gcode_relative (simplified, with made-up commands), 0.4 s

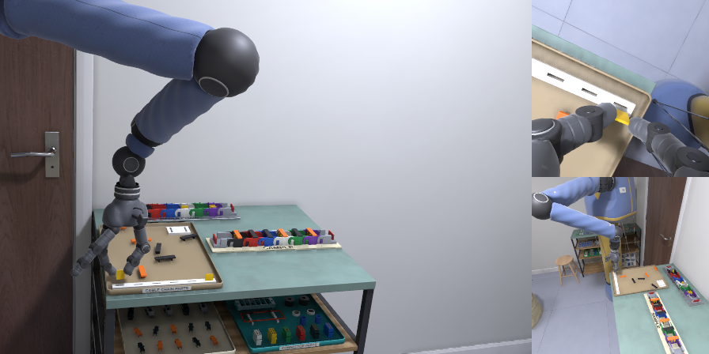R 341 -441 60, -10 -6 -99, -95 31 8, 66, tips 0 -15 176, 15 126 155, -15 19 180. Base. Camera -618 -1371 717, 83 48 -29, 52 -85 10

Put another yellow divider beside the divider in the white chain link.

G91 G1 X48.6 Y19.3 Z22.9 A-0.4 B-1.1 C0.0 S50.6
